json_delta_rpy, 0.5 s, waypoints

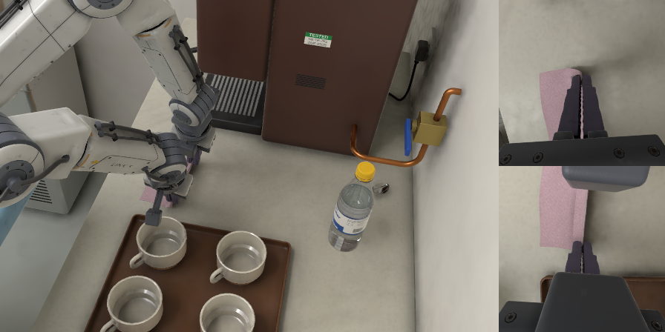R 557 371 34, -9 39 -92, 99 -10 -13, 2. L 569 485 33, -10 31 -94, 99 -9 -13, 2. Camera 787 -284 893, -8 67 -74, 98 19 6

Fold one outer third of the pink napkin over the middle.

{"right": {"position": {"x": 26.8, "y": -3.1, "z": -15.6}, "rotation": {"roll": 0.3, "pitch": 2.4, "yaw": 0.0}, "grip": 0.15}, "left": {"position": {"x": 25.8, "y": -1.3, "z": -14.3}, "rotation": {"roll": 0.5, "pitch": 2.4, "yaw": -0.3}, "grip": 0.15}}
